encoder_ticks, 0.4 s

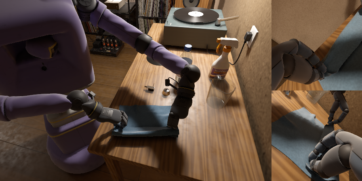R joints 78 -6 -97 70 -139 38 -140, 512 192 15, 10 14 -99, 56 81 17, 0, tips 17 37 104, 26 48 106, 7 48 106. L joints 53 42 -28 61 91 -64 -62, 635 364 44, 16 -17 -97, -60 77 -23, 0, tips 16 -34 106, 26 -41 107, 7 -41 107. Torso joints 255. Camera 883 89 566, -65 33 -69, 48 87 -4
2935,1980,950,2847,471,2486,460,0,17,37,104,26,48,106,7,48,106,2654,2524,1725,2740,3088,1318,1339,0,16,-34,106,26,-41,107,7,-41,107,255

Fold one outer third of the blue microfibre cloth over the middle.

2933,1980,948,2843,471,2484,459,1,17,31,105,26,48,106,7,48,106,2629,2527,1757,2737,3125,1328,1294,0,21,-66,90,26,-22,94,7,-30,100,255
